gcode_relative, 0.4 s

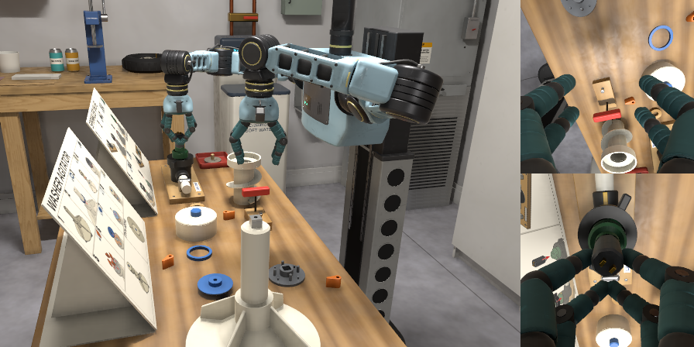R 496 -99 153, 0 0 -100, -100 5 0, 21, tips 18 -18 130, 19 19 131, -19 5 130, -19 -4 130. L 370 300 229, 0 -1 -100, 97 -25 0, 59, tips 19 38 131, 19 -38 131, -19 -38 131, -19 38 131. Base. Camera 636 1230 568, -26 -89 -37, -96 27 2

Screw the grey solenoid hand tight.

T1 G91 G1 X1.7 Y-0.2 Z-1.0 A0.4 B-0.2 C-4.8 S5.9
T2 G91 G1 X0.0 Y0.0 Z0.0 A0.0 B0.0 C0.0 S59.6
